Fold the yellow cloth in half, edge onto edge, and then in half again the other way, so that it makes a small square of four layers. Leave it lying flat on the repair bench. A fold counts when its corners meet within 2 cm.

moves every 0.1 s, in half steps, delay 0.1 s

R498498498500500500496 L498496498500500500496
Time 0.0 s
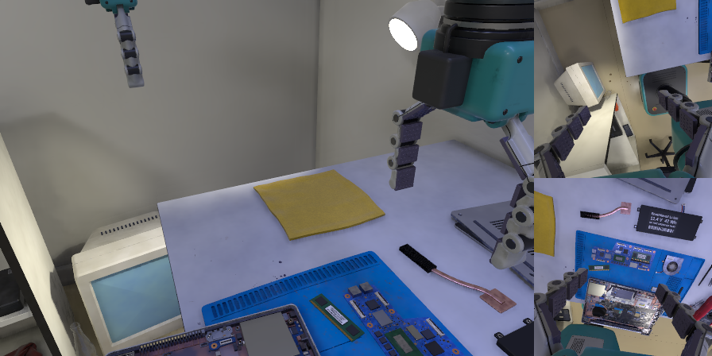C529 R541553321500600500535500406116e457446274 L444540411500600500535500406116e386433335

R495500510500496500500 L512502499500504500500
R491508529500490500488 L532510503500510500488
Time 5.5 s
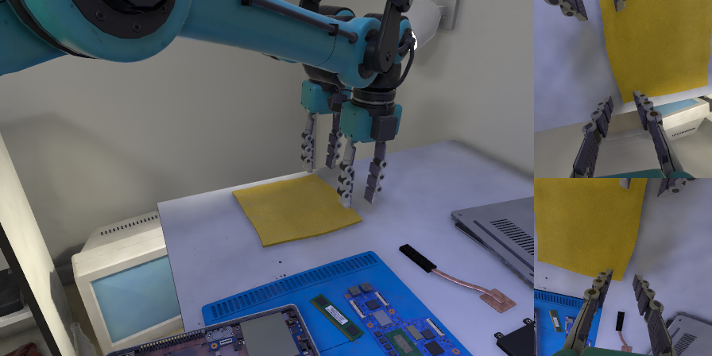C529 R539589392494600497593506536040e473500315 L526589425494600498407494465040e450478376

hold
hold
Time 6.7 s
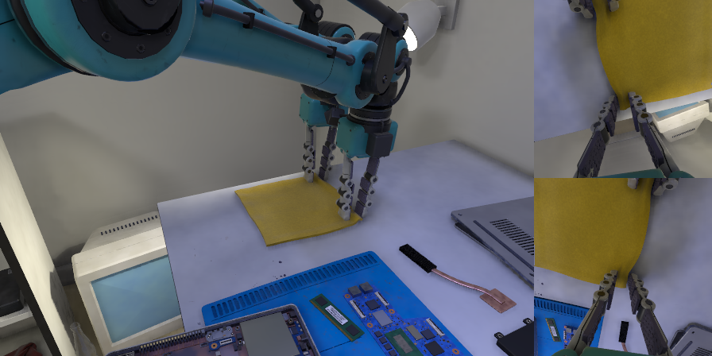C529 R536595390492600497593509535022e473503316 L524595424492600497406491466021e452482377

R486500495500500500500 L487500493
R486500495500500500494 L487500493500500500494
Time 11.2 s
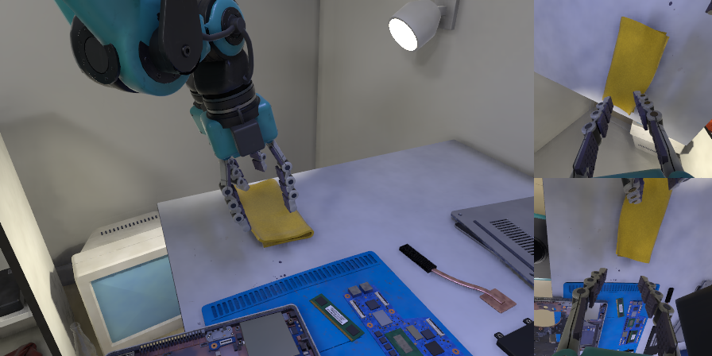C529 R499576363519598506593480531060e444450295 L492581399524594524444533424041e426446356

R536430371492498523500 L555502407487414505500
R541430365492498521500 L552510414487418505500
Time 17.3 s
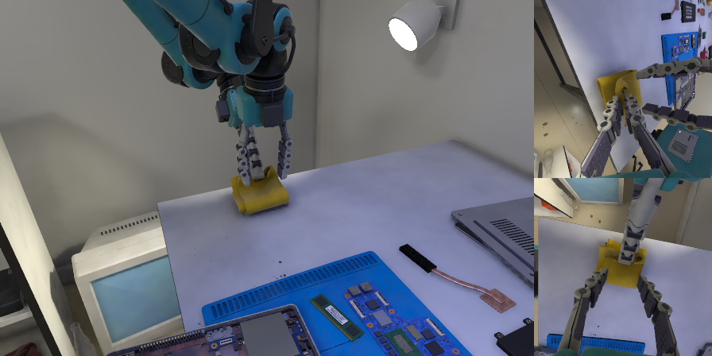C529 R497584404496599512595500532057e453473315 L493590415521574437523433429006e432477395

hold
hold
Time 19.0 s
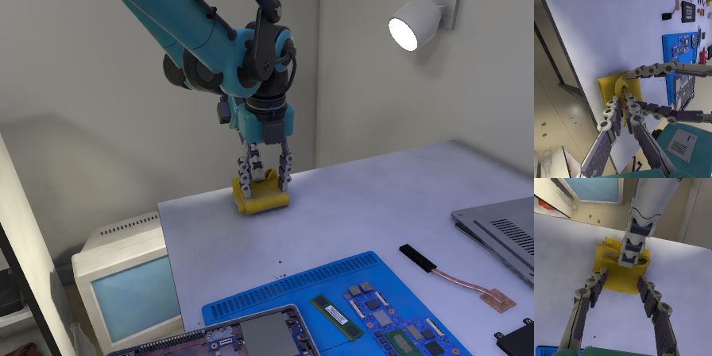C529 R497590404495599513595500532057e455477317 L493590415521574436524433430006e432478395

R498500498
hold
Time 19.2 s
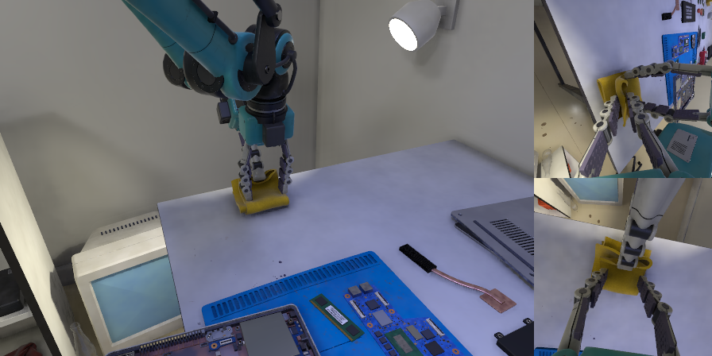C529 R498592404495599513595500532057e455478317 L493590415521574436524433430016e432478395

L500494498500500500515
L498484502
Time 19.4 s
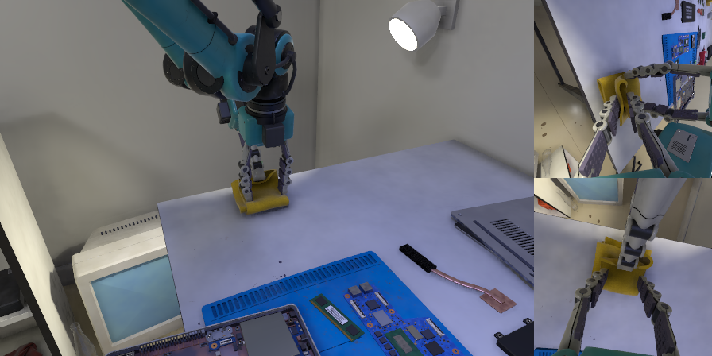C529 R498592404495599513595500532056e455478317 L493590415521574436524433430016e432478395

R498494500 L495472510500500498520
R498478504 L489458527
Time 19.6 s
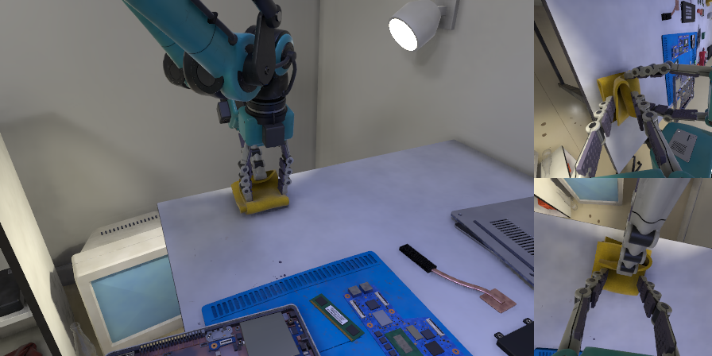C529 R498592404495599513595500532056e455478317 L493590415521574436524433430032e432477395

R493464513 L484450543500500500517
R487466535 L479444554
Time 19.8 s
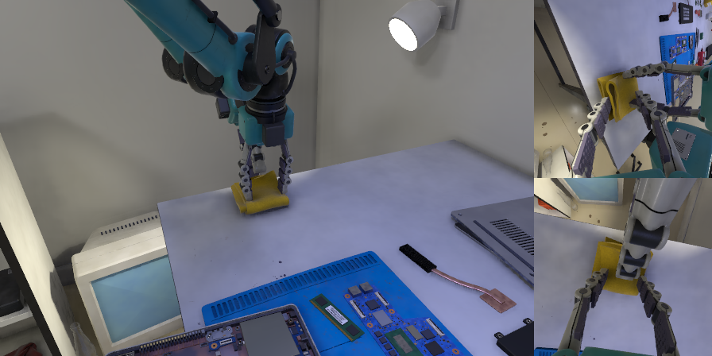C529 R497591404495599513595500532056e455477317 L492587417521574436523433430048e431476395

R479482552 L479446554
R481512549 L482454547
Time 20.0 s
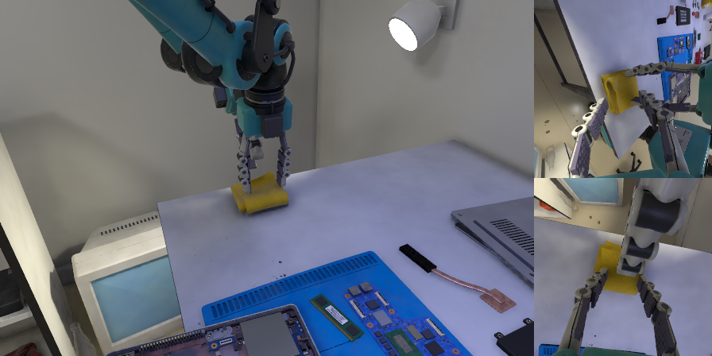C529 R497588406495599513595500532056e454477318 L491582422521574436524433430060e429475396

R487536531 L487464535
R495534512 L492476519
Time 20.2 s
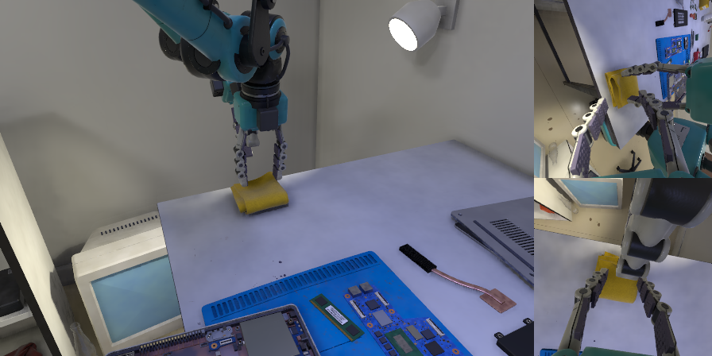C529 R495588411495599513595500532056e453480320 L489578426521574436524433430060e427474396

hold
hold
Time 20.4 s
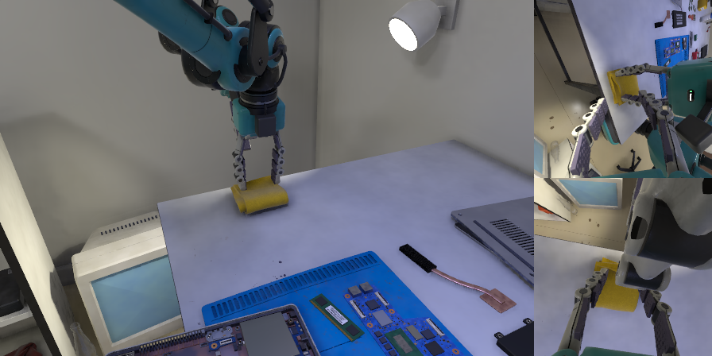C529 R494591413495599512595500532056e453483322 L488576429521574436524433430060e427474397

hold
hold
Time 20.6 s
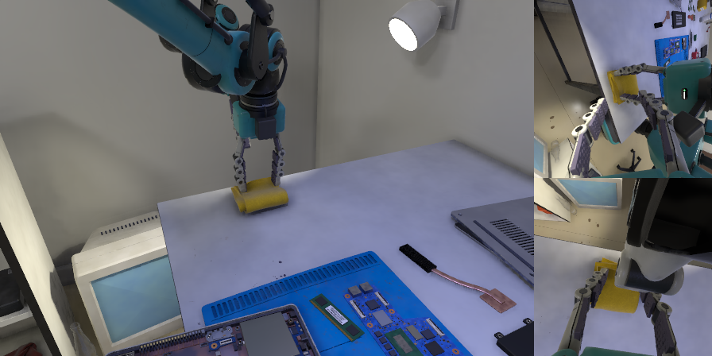C529 R494592413495599513595500532056e453483322 L488575429521574436524433430060e426474397

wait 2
R498484498500500500503 L498490498506500501504
R500464496500500500509 L498484500510500503513
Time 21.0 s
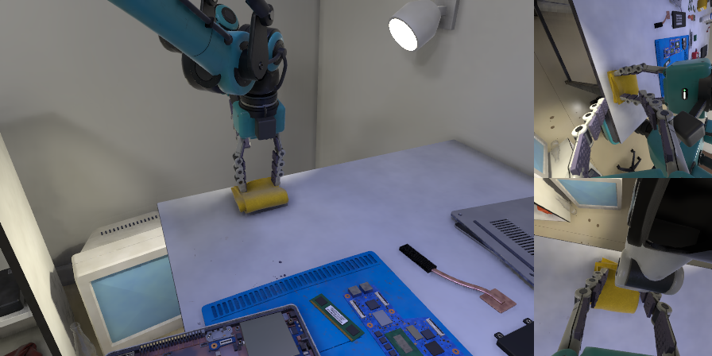C529 R494592413496599513595500532056e453483322 L488576429521574436524433430060e426474397

R501436492 L498472500518500506500
R503412484502500500504 L498462498522500506520
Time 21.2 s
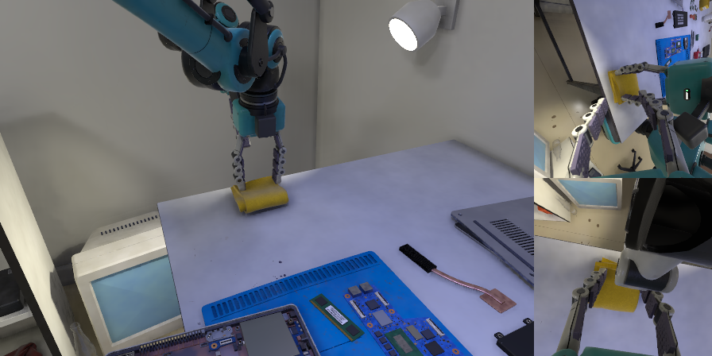C529 R494592413496599513595500532061e453482321 L488575429521575437524434429060e426472396

R506400474 L498456498527500509500
R509400467 L498454498527500509500
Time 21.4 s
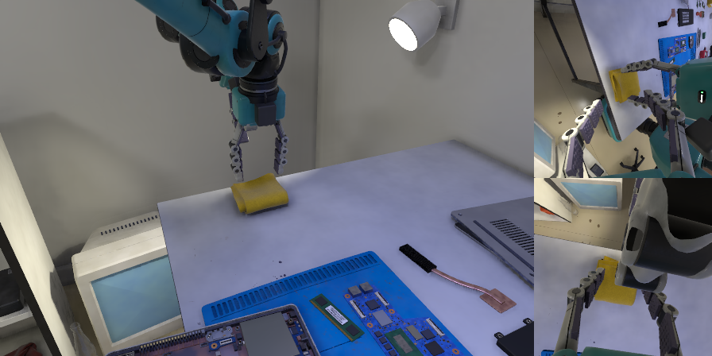C529 R495584413495599513595500532070e452478319 L488572430519579442525439425080e425468393

R509418467 L498458500525500508500
R509438471 L498468500520500506500
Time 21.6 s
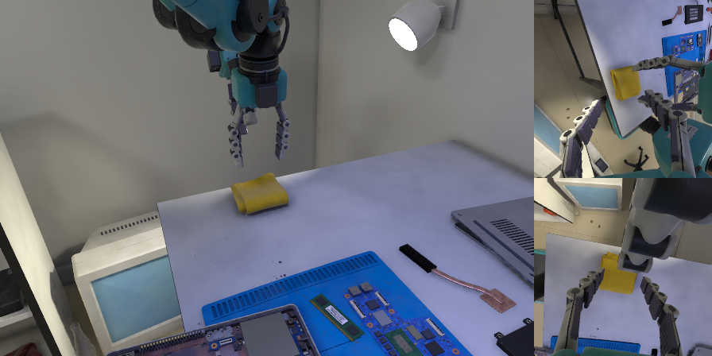C529 R495575410495599514595500532070e451472316 L488569430517584449527446420080e424463389

R506464480 L498480500
hold
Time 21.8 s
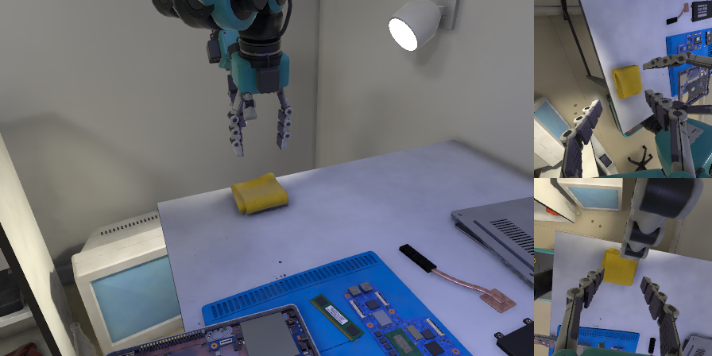C529 R496570407495599514595500532070e451468313 L488566430515588455528452417080e423460385

L500494498502500500500
hold
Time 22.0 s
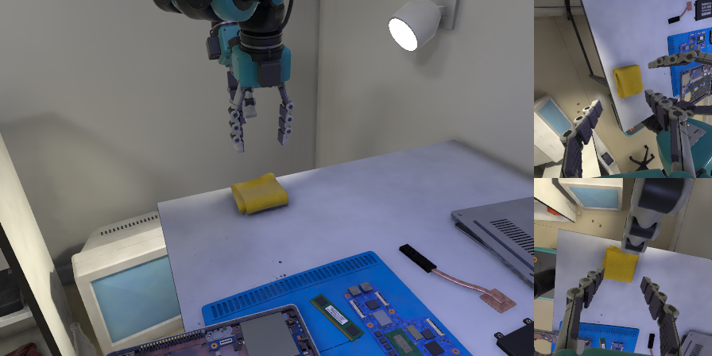C529 R497568406495599514595500532070e451467312 L488565430515589457528454416080e423459384

hold
hold
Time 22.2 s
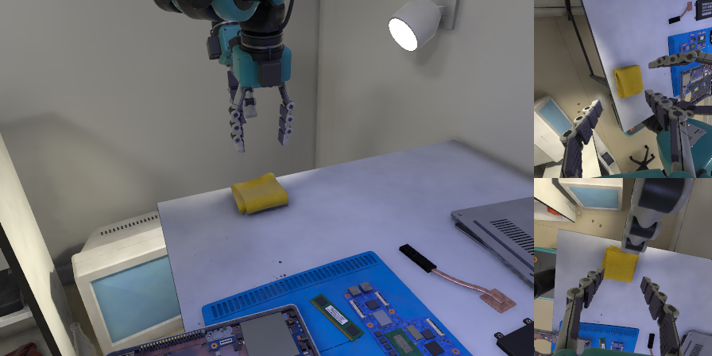C529 R497568406495599514595500532070e451467312 L488565430515589457528454416080e423459384

hold
hold
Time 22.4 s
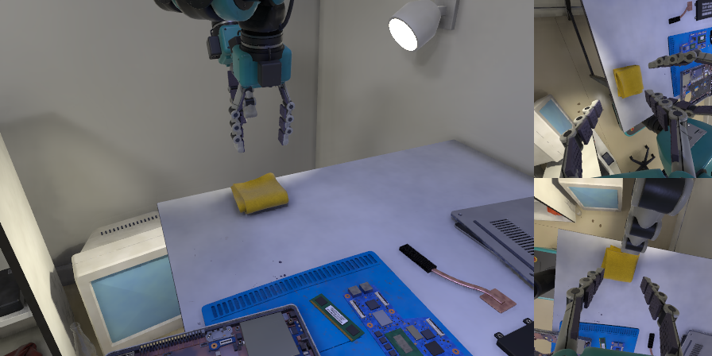C529 R497568406495599514595500532070e451467312 L488565430515589457528455415080e423459384

hold
hold
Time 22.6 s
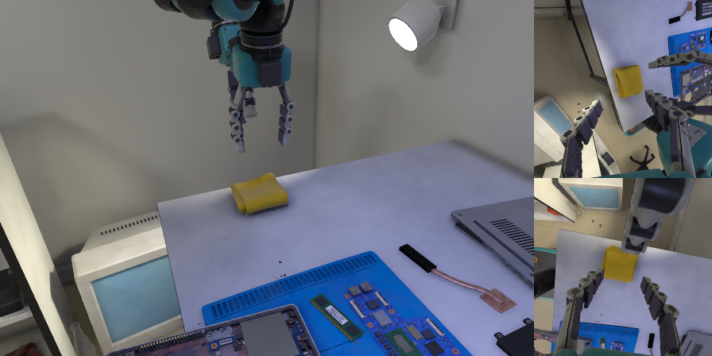C529 R497568406495599513595500532070e451467312 L488565430515589457528455415080e423459384

hold
hold
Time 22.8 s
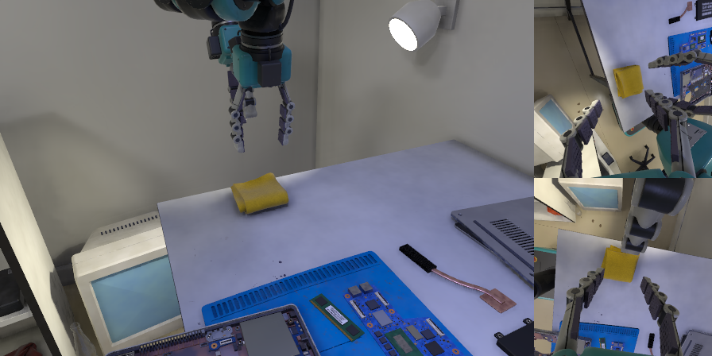C529 R497568406495599513595500532070e451467312 L488565430515589457528455415080e423459384

hold
hold
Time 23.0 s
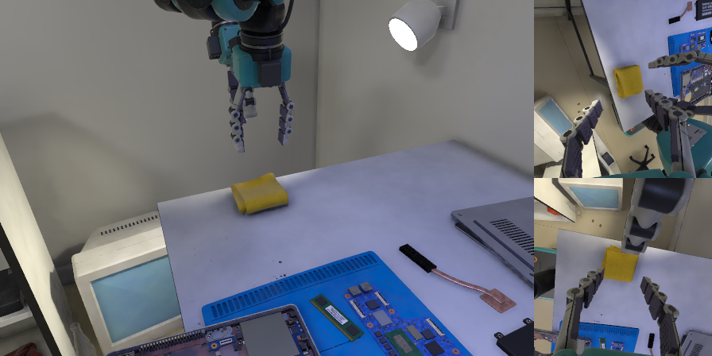C529 R497568406495599513595500532070e451467312 L488565430515589457528455415080e423459384

done
